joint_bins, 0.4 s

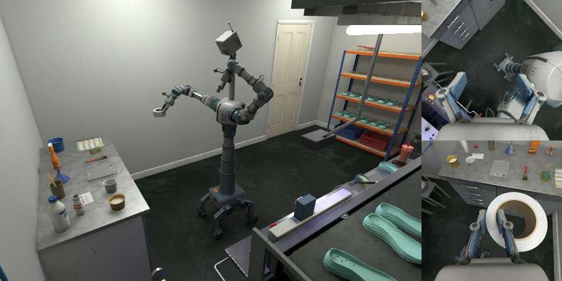R joints 122 62 -100 116 -100 60 43, 551 -230 1298, 73 25 -64, 31 -95 -1, 21. L joints 5 132 60 101 -28 98 9, 232 199 1529, 32 -29 -90, -71 -70 -3, 96. Torso joints 454. Base. Camera 1166 1749 1972, -44 -79 -43, -87 49 0

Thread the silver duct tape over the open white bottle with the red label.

127 125 128 126 128 128 128 2 127 127 127 128 127 128 126 255 128 137 134 128
